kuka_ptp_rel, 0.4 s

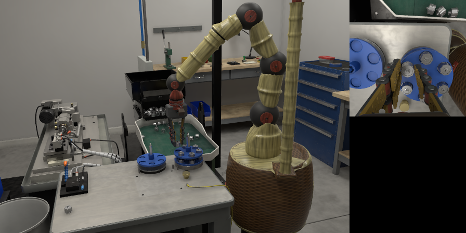R joints 0 -8 25 119 -1 43 67, 427 -2 113, 1 -1 -100, -92 -40 0, 26. Torso joints 161. Base. Camera 275 1406 690, 11 -95 -31, -99 -10 -4

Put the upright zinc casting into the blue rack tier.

PTP_REL {A1 -1.24, A2 0.50, A3 0.64, A4 0.21, A5 0.14, A6 -1.04, A7 2.85}
GRIP(0.0)
